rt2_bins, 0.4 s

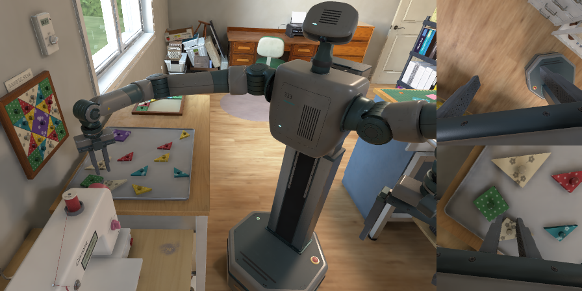R 683 -492 906, 0 0 -100, -98 18 0, 28. L 439 437 1118, 0 0 -100, 0 -100 0, 128. Base. Camera 954 388 1594, -60 -57 -56, -71 70 5

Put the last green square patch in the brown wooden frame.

0 128 127 127 128 128 128 198 128 127 128 128 128 128 0 128 127 128
